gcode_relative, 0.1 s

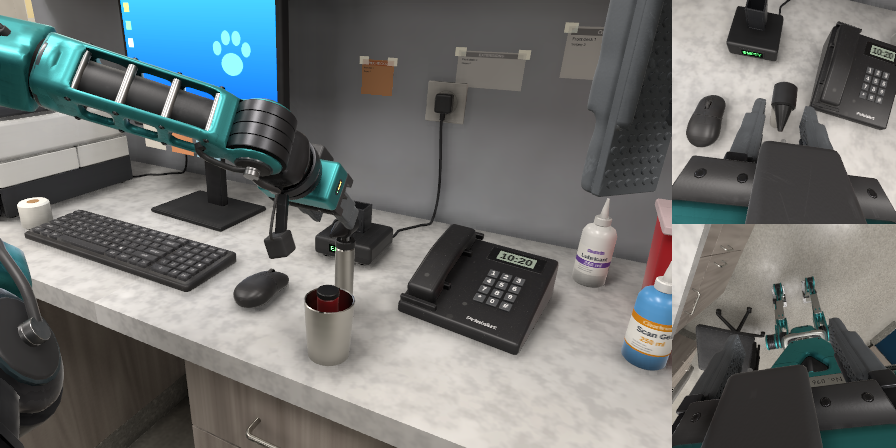R 344 42 378, 0 0 -100, 0 -100 0, 94. L 374 546 182, 54 54 -64, 71 -71 0, 40. Camera 187 -40 423, 29 88 -39, 95 -30 2

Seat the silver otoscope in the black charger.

T2 G91 G1 X7.3 Y6.6 Z-7.9 A0.0 B0.0 C0.0 S51.7
